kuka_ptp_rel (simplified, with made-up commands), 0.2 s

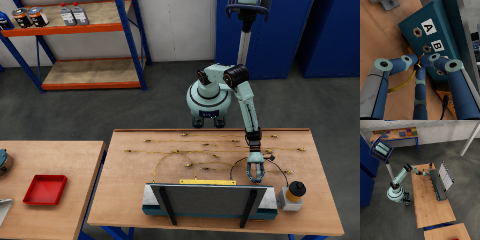R joints -29 42 105 41 -44 37, 631 245 63, 90 1 -44, 23 -86 45, 9, tips 0 -13 146, 8 5 145, -12 8 146. Torso joints 280. Base. Camera 1204 -18 1310, -62 -11 -78, -6 99 -10

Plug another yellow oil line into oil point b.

PTP_REL {A1 0.19, A2 0.79, A3 0.19, A4 -2.74, A5 -2.51, A6 2.41}
GRIP(0.0)
